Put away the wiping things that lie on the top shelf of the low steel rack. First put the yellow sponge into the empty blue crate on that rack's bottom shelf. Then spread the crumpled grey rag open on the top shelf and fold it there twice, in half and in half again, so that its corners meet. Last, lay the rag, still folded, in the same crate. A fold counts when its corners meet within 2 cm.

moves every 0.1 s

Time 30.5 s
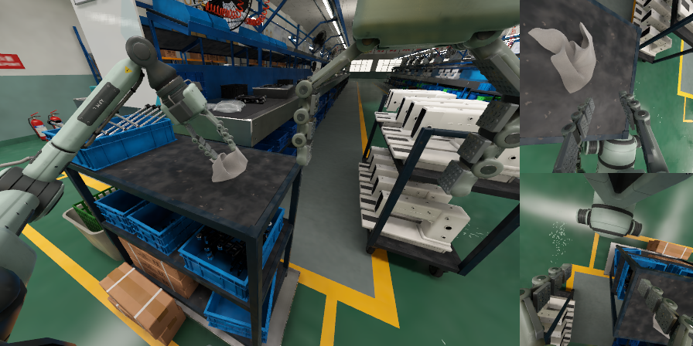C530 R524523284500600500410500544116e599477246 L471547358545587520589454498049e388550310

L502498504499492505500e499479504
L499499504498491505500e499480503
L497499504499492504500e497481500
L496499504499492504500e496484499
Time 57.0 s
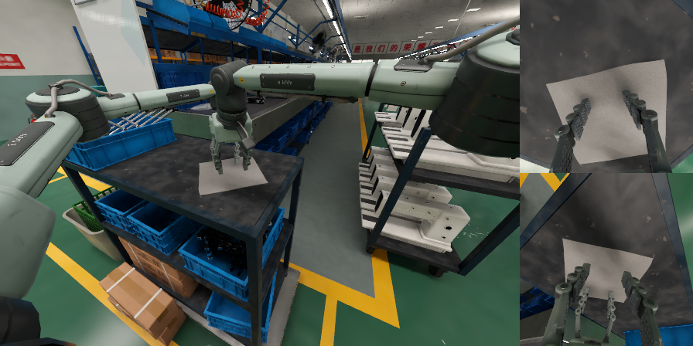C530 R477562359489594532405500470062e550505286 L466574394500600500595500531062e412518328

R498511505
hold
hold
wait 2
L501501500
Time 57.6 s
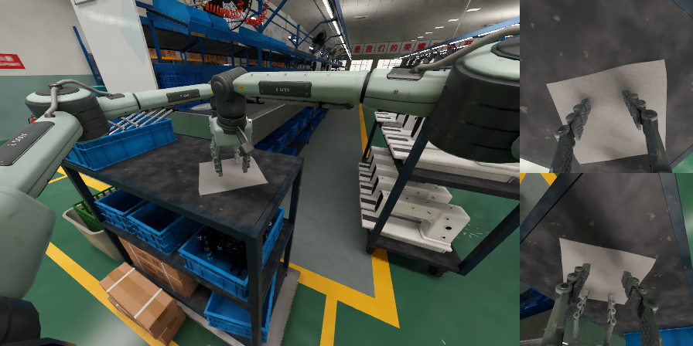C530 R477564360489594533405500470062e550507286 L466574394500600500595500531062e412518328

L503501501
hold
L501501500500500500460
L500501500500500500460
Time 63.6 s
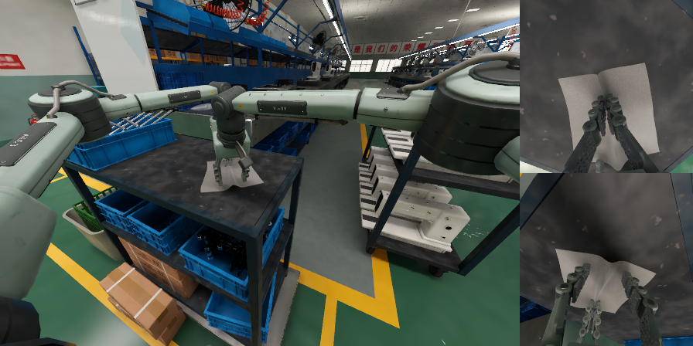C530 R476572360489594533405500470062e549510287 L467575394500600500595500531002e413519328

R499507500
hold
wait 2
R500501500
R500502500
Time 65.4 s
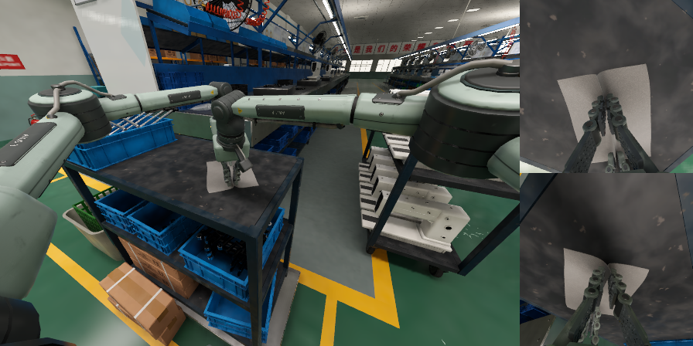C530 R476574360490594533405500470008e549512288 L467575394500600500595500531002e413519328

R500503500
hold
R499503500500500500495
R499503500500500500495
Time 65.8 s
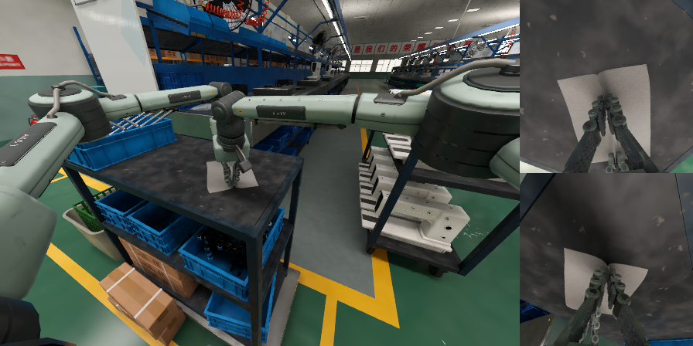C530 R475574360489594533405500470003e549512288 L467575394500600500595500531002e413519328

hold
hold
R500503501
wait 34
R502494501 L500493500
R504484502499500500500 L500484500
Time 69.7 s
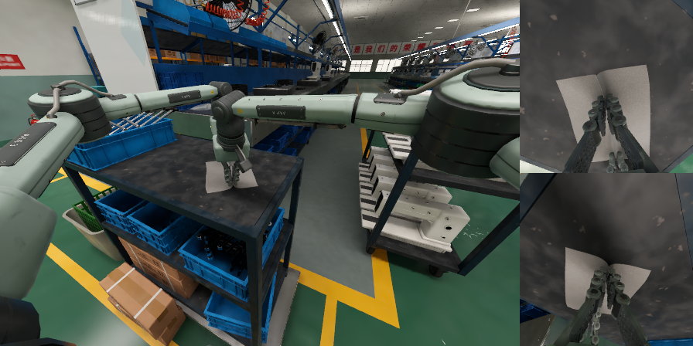C530 R476573360489594533405500470003e549511287 L467574394500600500595500531002e413518328

R504477502 L500477500
R503475501 L500474500
R503474501500500499500 L500473500
R501472501 L501473500
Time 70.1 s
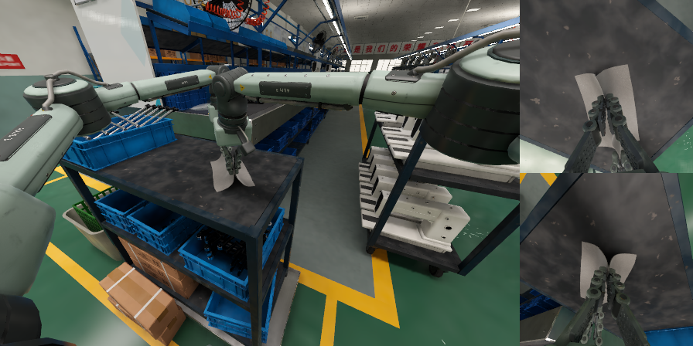C530 R477562360490594532405500469003e549506286 L467563394500600500595500531002e414514328

R499471498 L499471498
R496472493 L496472494
R491481484 L491481484
R485490476 L485490475
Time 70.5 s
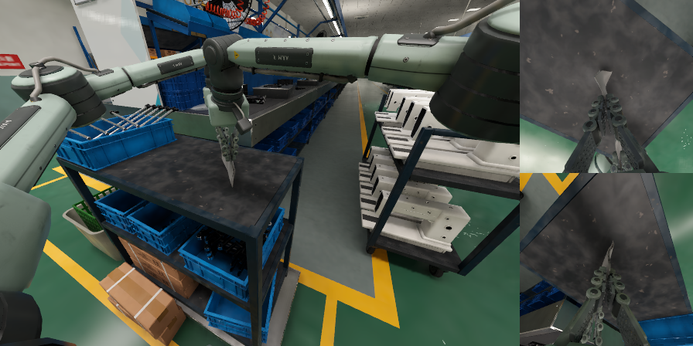C530 R475551357490594532405500469003e548501284 L465551390500600500595500531002e412511326

R483496472 L482496471
R483499470 L482499470
R483500470 L483501470e473504483
R483500471 L483501471
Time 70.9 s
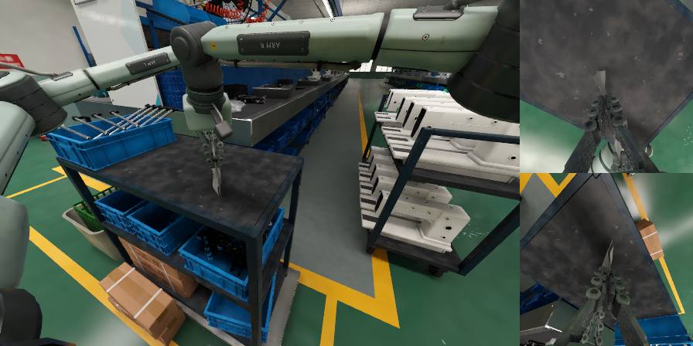C530 R469550345490594533405501470003e548497283 L458550379500600501595500531002e399513319

R485500475 L485500475
R489500482 L489500481
R494501491 L494501490
R498501497
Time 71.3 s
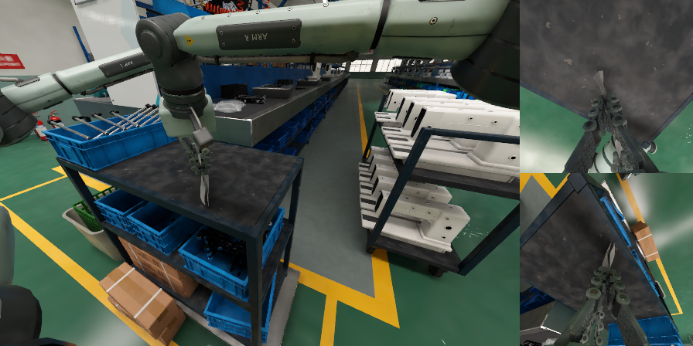C530 R463550336490594533405501470003e547494282 L452550369500600501595500531002e392515314

hold
hold
hold
hold
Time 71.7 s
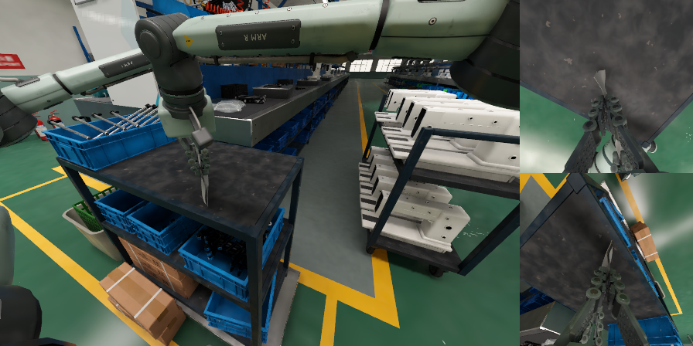C530 R463550335490594532405500470003e547495282 L452550369500600500595500531002e392515314

hold
hold
hold
hold
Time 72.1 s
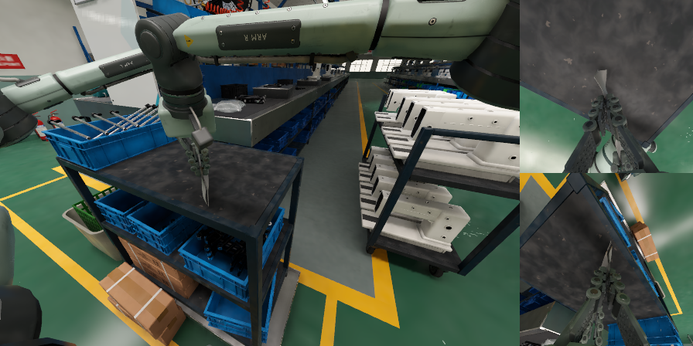C530 R463550335490594532405500470003e547495282 L452550369500600500595500531002e392515314

hold
hold
hold
hold
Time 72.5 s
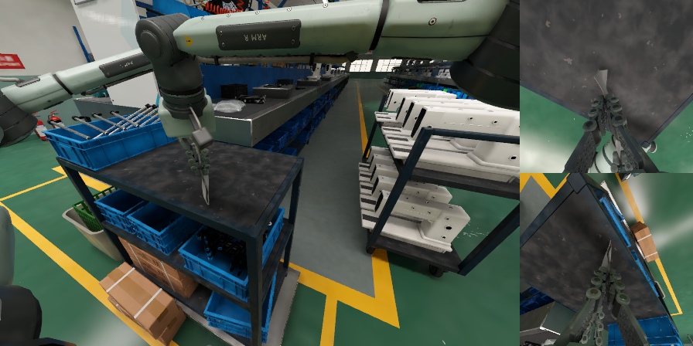C530 R463550335490594532405500470003e547495282 L452550369500600500595500531002e392515314

hold
hold
hold
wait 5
R505507502499500503500 L505507502499500503500
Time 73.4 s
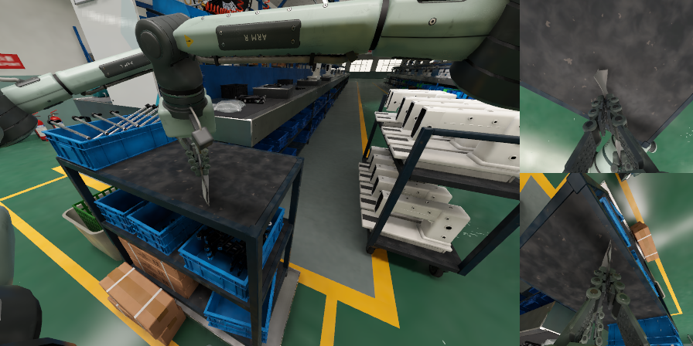C530 R463550335490594532405500470003e547495282 L452550369500600500595500531002e392515314

R511513504498500506500 L511513504498500506500
R518512506496500511500 L518512506496500511500
R522507507495500515500 L522508507495500515500e540481523
R525506508494500517500 L525507507495500517500e547475522
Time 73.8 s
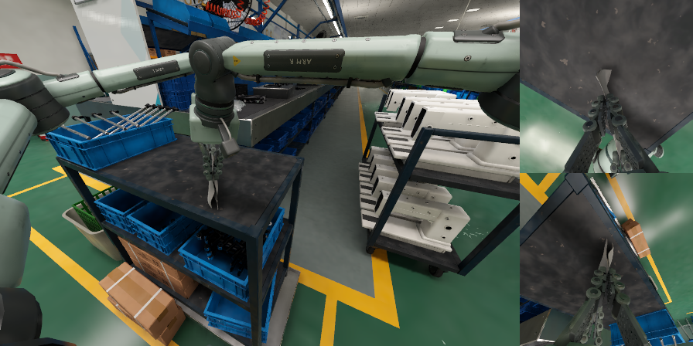C530 R470554338475593528406484470003e561502283 L459555371484599494594517530002e404511322

R524508508494500517500 L525508507495500517500e551476519
R524511508494500516500 L524511508495500516500e555478516
R524513508495500516500 L524512509496500515500e556486514
R524515508496500514500 L524514508496501514500
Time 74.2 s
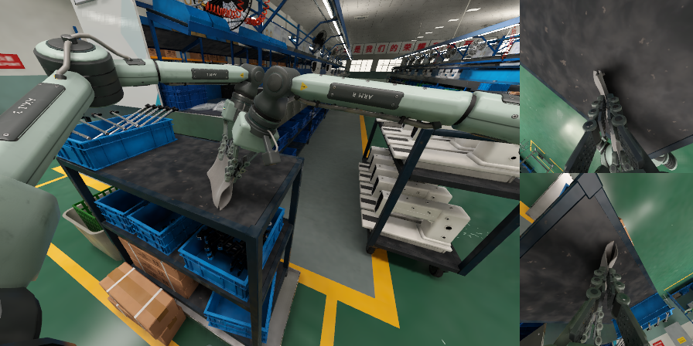C530 R481559341452585520414458473003e580516282 L470560375460590486586543528002e429502329

R523518507496500511500 L523518507497501511500
R520520507497500507500 L520521507499500507500
R518521506499500503500 L518521506
R515520504 L515520505
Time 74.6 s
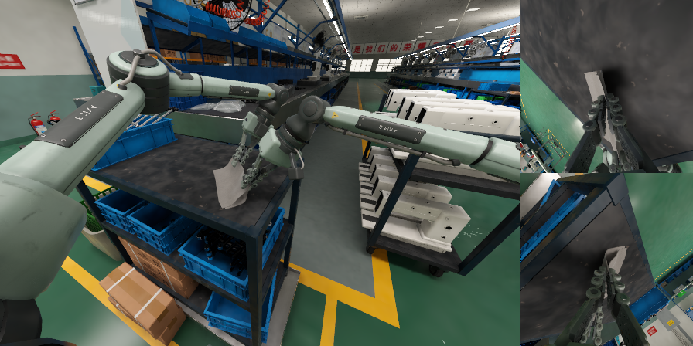C530 R490568344442580517419447474003e589528278 L479568377449584483580554526002e446507333

R512516504500500500533e506507497 L511516504500500499533
R507506503e502500499 L507507502
R503498501 L503498501
R501497500 L501496500
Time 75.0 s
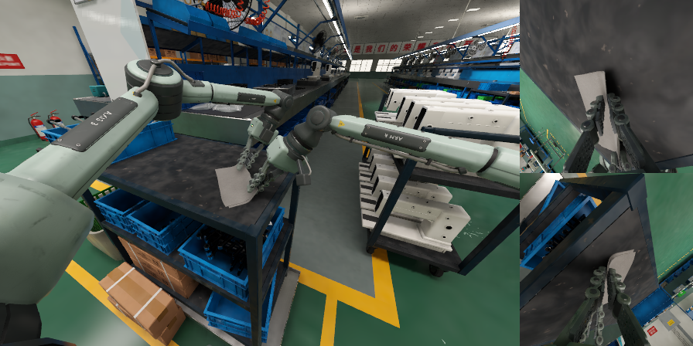C530 R494570345442580517419447474008e591529277 L483571379450585483581553526013e450509334

hold
hold
hold
hold
hold
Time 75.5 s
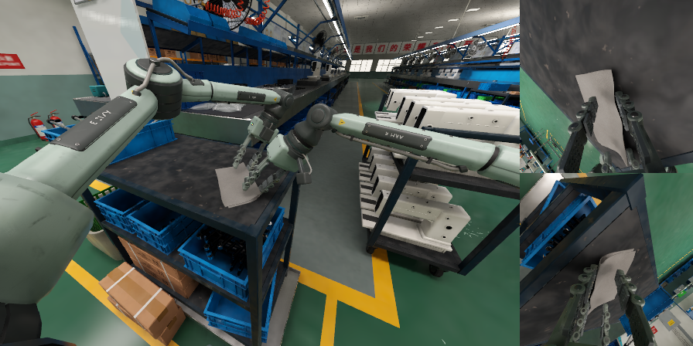C530 R494570346442580517419447474036e591529277 L483571379450585483581553526035e450508334

R505492501501500497500 L506491502501500498500
R511484503502500495503 L513481504502501495504
R515478504502500494500 L516474504503502492500
R516476504502499493506 L515474503503504491507
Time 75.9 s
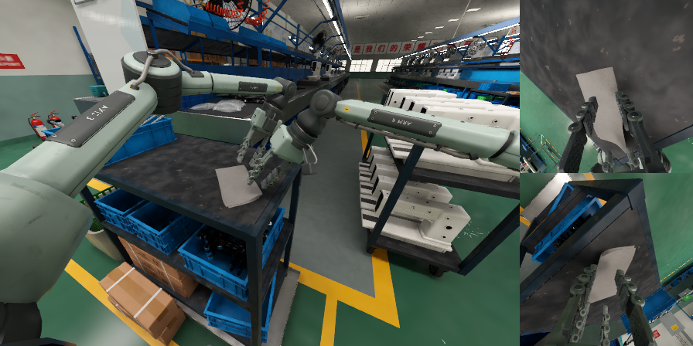C530 R498564347447583519416453473036e591524277 L488564380456589486585546526035e450505333

R516475498504497492500 L510479500502509491500
R516476489505495492509 L504485496502514491506
R515476480506492492500 L500489494502516492500e473488495
R515477473507489491503 L498493493502517493500e473490495
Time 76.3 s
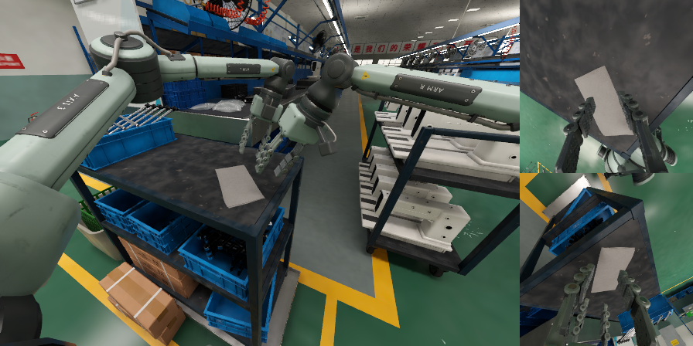C530 R505553342456587521414466463047e595515273 L490557379466594497594534510045e442500331

R515477470508488491500 L497495493502517493500
R514478469507488492504 L496495493501516493504
R514478469507488492500 L496494493501516494500
R515478469507488492504 L496494493501517494500
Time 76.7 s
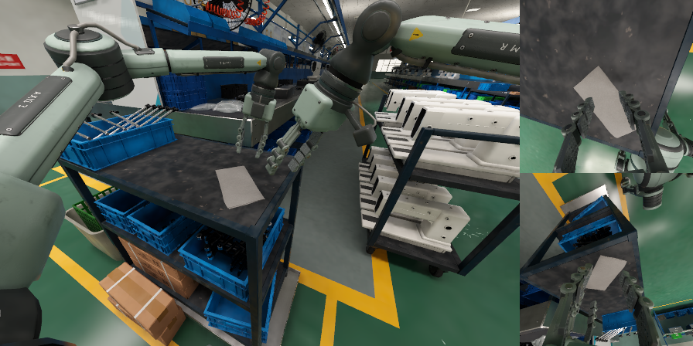C530 R512544328464590525418483445054e602508265 L489554375477597507596524486049e430499328

R514477469506488492500 L496495494501517494500
R513479471506489492500 L496495494501517493504
R511484477505491494500 L496495494501517493500
R507489484503494496500 L496495494502516494500
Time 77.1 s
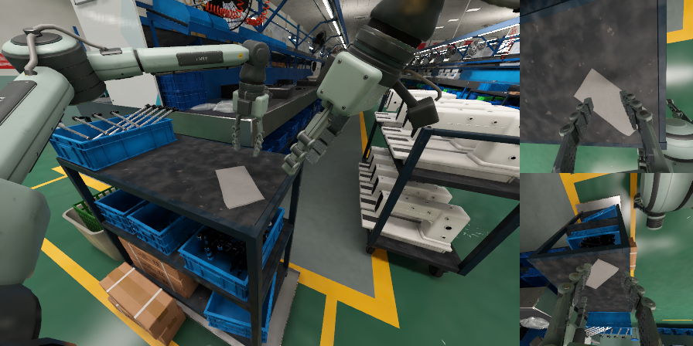C530 R517534316469591530427498431058e607503258 L487552373490598514591515461053e418501325

R503495492501497498500 L496495494502516494500
R501498498500499499503 L496495494501517493504
R500500500 L496495494501517493500
Re500498499 L496495495501517494500
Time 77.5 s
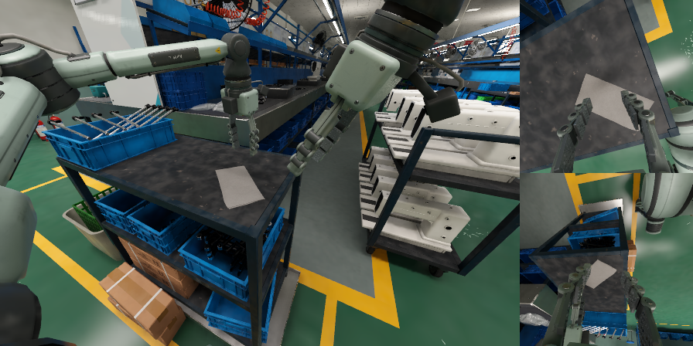C530 R518533314471591530429500430058e608502256 L485550370504598518579508439057e408505322

L496495495501517494500
L497496494501516494504
L496496494501516494500e482507490
L496495494502517493500e483508490
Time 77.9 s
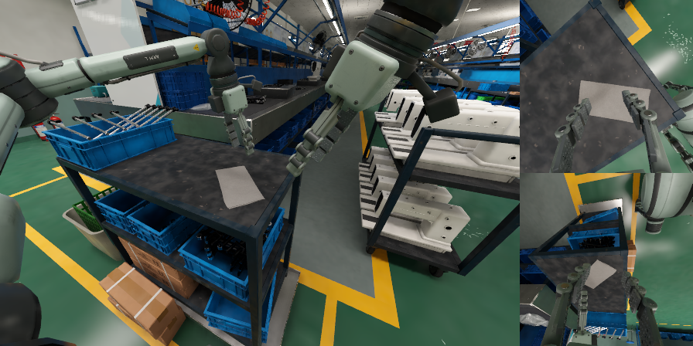C530 R518533314471591530429500430061e608501256 L483548367518597517560503420061e400509318

R500500500 L496494494502517493500e484508490
L496495495501517494505
L496495495501516494500
L496496495501514494500
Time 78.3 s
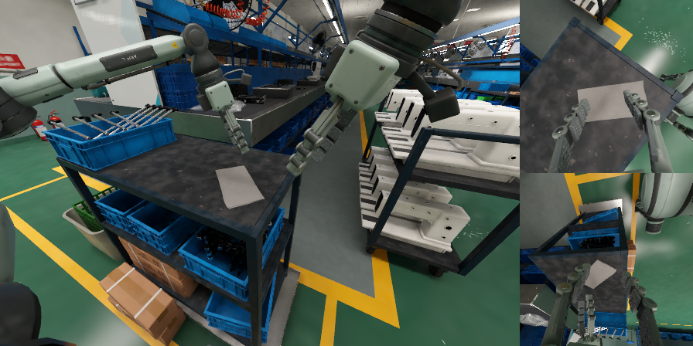C530 R518533314471591530429500430061e608501256 L482545365532594513538500407066e393512314

L498497497501509497500
L500499499
hold
hold
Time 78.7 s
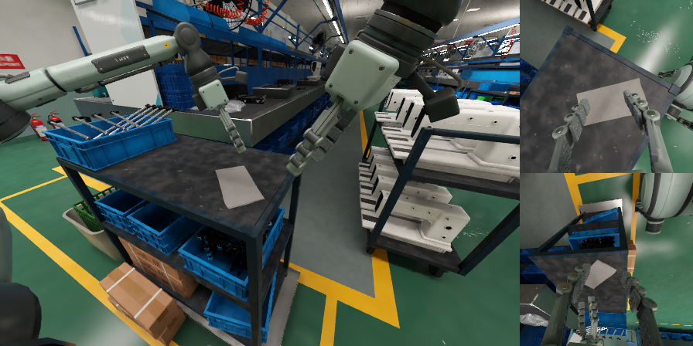C530 R518533314471591530429500430061e608501256 L481544364535593512530500405066e391514313

L499511499498499505500
L498521499496499511500
L498527499495499515500
L499529498495499516500
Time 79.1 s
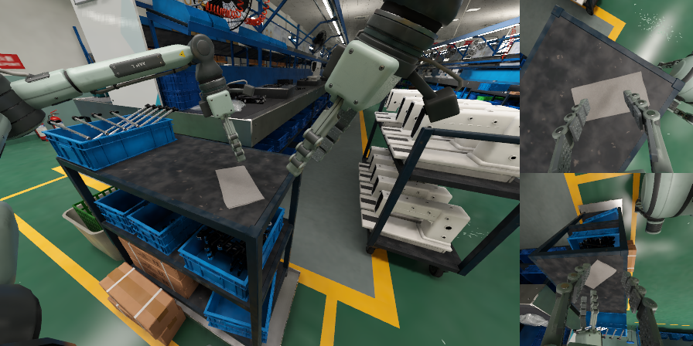C530 R518533314471591530429500430061e608501256 L481552364521597507531500405066e396512316

L499531498495499515500
L499531498495499514500
L498528499497499510500e514499509
L499525499499499505500e506501504
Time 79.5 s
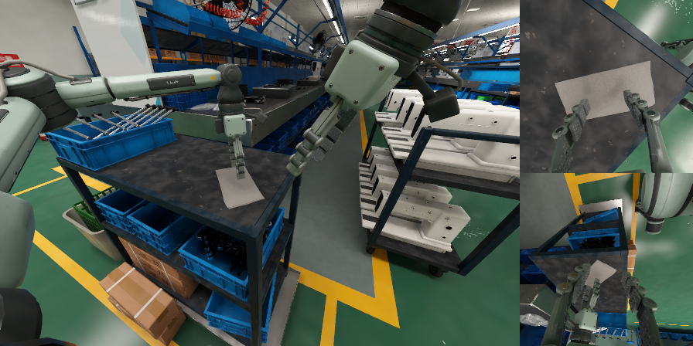C530 R518533314471591530429500430061e608501256 L480566363501600500533500405066e405511322

L499522499
L500519500500500500500
L500510500
hold
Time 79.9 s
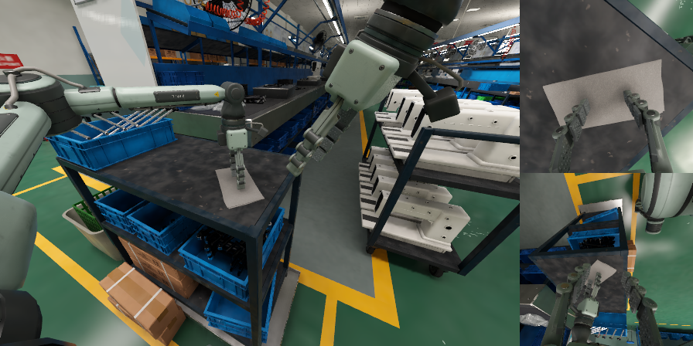C530 R518533314471591530429500430061e608501256 L480574363500600500533500406066e405513323

L500500500
hold
hold
L500501500
L500502500
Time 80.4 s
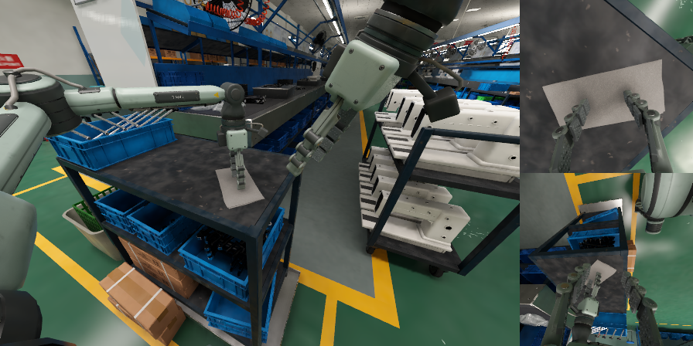C530 R518533314471591530429500430061e608501256 L480574363500600500533500406066e405514323

L500503500
L500503500
L500503500
L500503500500500500497
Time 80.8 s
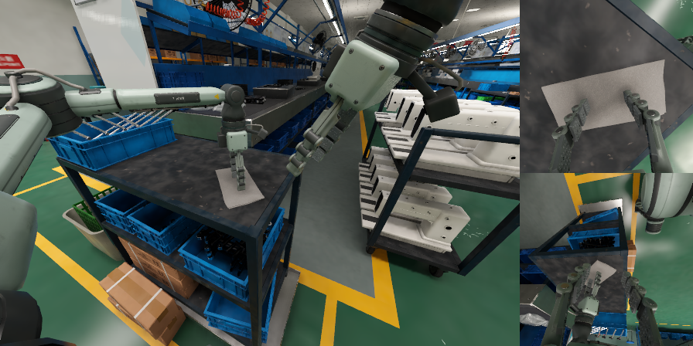C530 R518533314471591530429500430061e608501256 L480575363500600500533500406066e405514323

L500504500500500500508
L500504500499500500490
L500503500
hold
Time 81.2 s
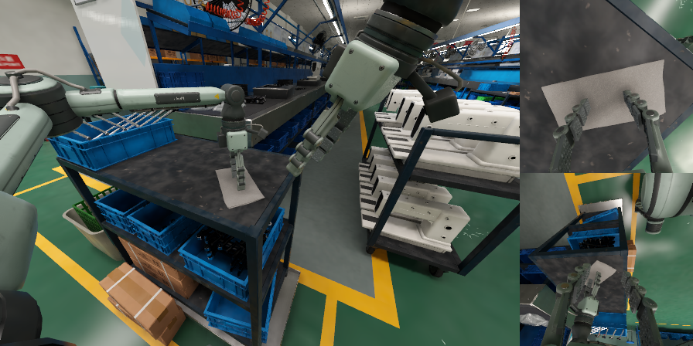C530 R518533314471591530429500430061e608501256 L480575363500600500533500406065e405514323

L500504500500500500490
L500504500500500500490
L499504500499500500490
L499504500499500500490
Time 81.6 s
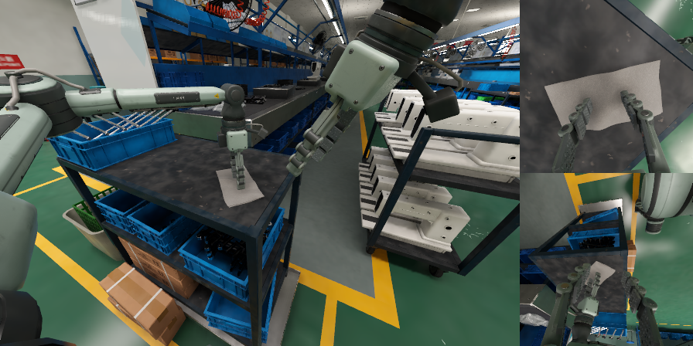C530 R518533314471591530429500430061e608501256 L480574363500600500533500406055e405514323

L499504500500500500490
L499504500500500500490
L499505500499500501490
L500505500499500501490
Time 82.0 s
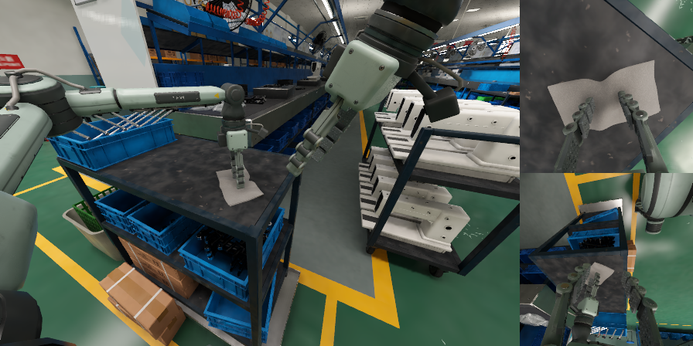C530 R518533314471591530429500430061e608501256 L480574363500600500533500406046e405514323

L500504500500500500490
L499504500500500500490
L499504500500500500490
L500504500499500500490
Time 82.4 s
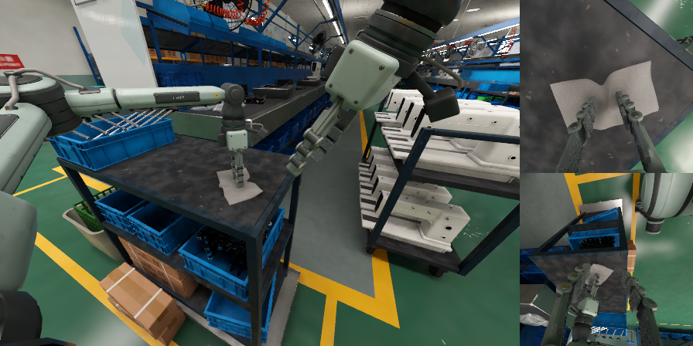C530 R518533314471591530429500430061e608501256 L480574363500600500533500406036e405514323

L499504500499500500490
L499504500500500500490
L500504500500500500490
L500504500500500500490
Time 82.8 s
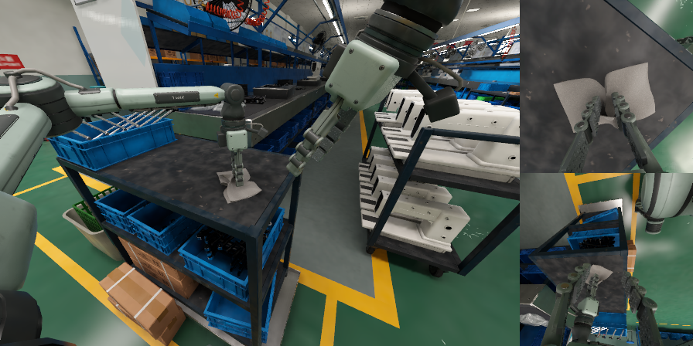C530 R518533314471591530429500430061e608501256 L480574363500600500533500406019e405514323

L500504500499500500490
L499504500499500500491
L499503500500500501494
L500503499
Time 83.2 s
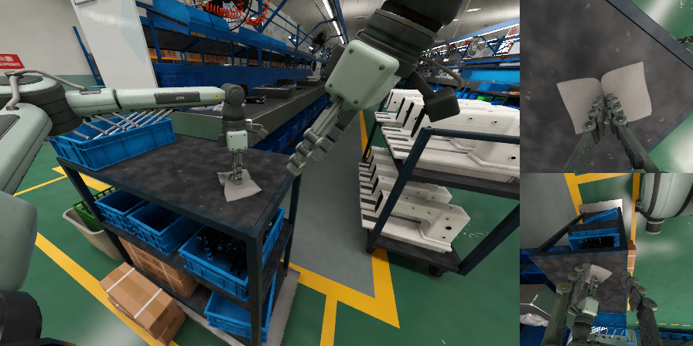C530 R518533314471591530429500430061e608501256 L480574363499600500533500406004e405514323

L500503499500500500495
L500504500
hold
hold
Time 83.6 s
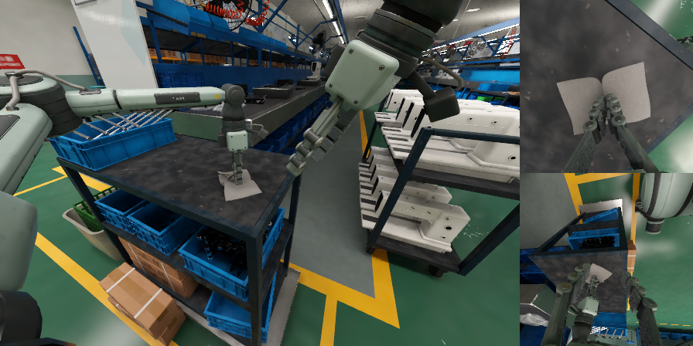C530 R518533314471591530429500430061e608501256 L480574363500600500533500406002e405514323

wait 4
L499504500
L499505500499500500510
hold
L500504500
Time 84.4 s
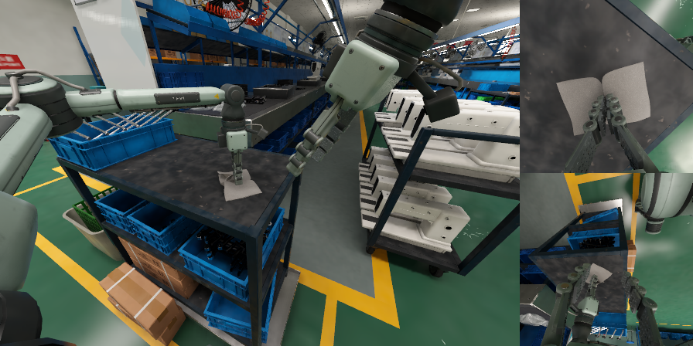C530 R518533314471591530429500430061e608501256 L480574363500600500533500406003e405514323

hold
hold
hold
L499505500500500500509
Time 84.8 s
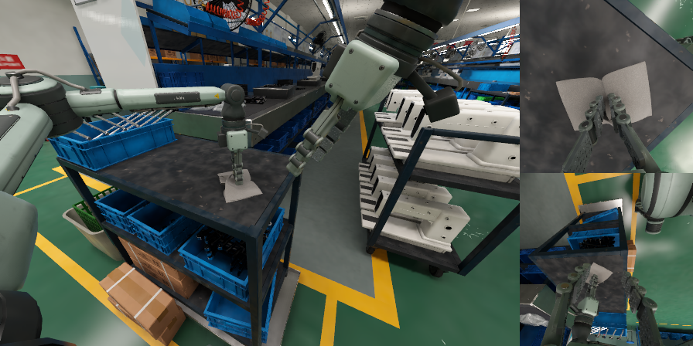C530 R518533314471591530429500430061e608501256 L480574363500600500533500406012e405514323

hold
hold
hold
L499504500500500501509
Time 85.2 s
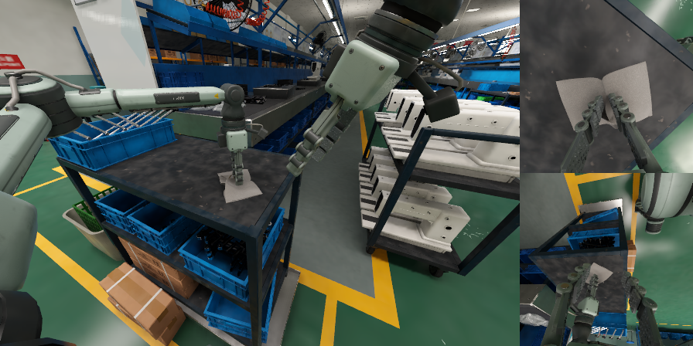C530 R518533314471591530429500430061e608501256 L480574363500600500533500406021e405514323

hold
L500505500
L500504500499500500500
L500504500499500500507
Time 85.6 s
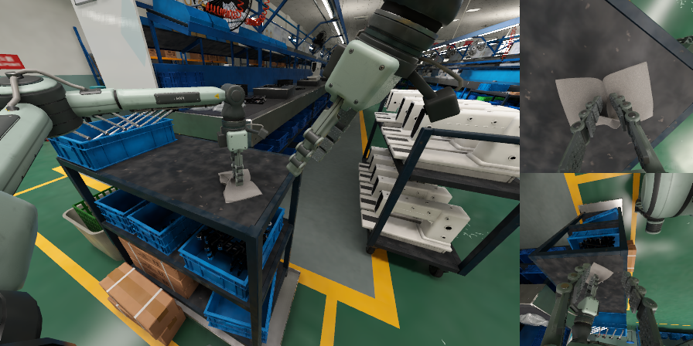C530 R518533314471591530429500430061e608501256 L480574363500600500533500406030e405514323

L500505500
hold
hold
L499504500500500500507
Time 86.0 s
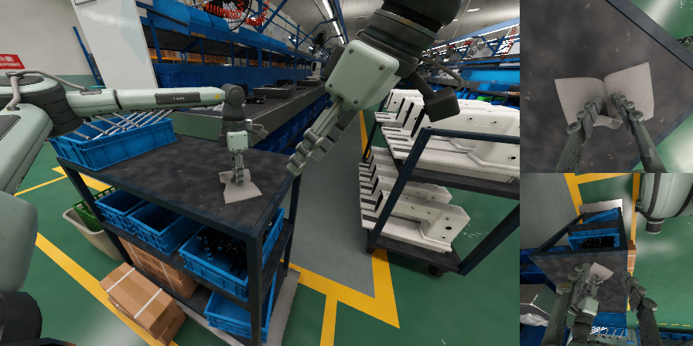C530 R518533314471591530429500430061e608501256 L480575363500600500533500406037e405514323

hold
L500504500
hold
hold
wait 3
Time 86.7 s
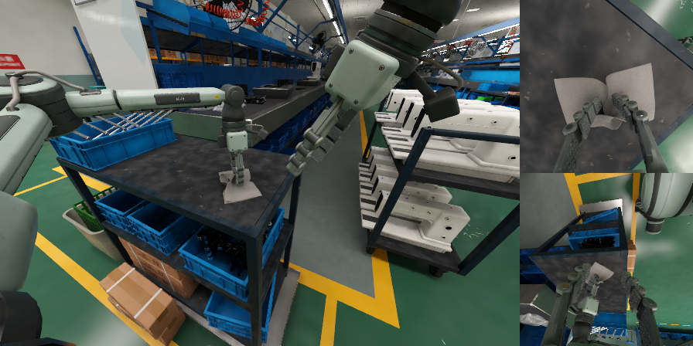C530 R518533314471591530429500430061e608501256 L480575363500600500533500406042e405514323

L500504500499500500508
hold
L500504500500500500515
L500505500
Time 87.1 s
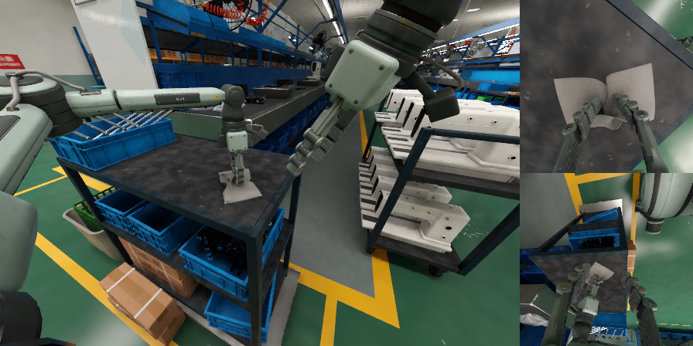C530 R518533314471591530429500430061e608501256 L480575363500600500533500406048e405514323

L500505500500500500522
L499504500
L499503500499500500508
L500504500
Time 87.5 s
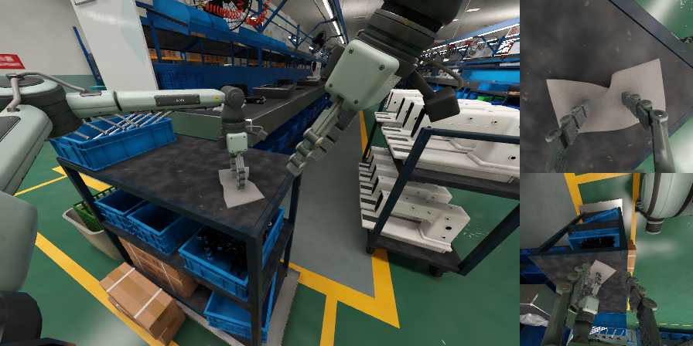C530 R518533314471591530429500430061e608501256 L480576363500600500533500406075e405515323

L500504500500500500508
L500504500
hold
hold
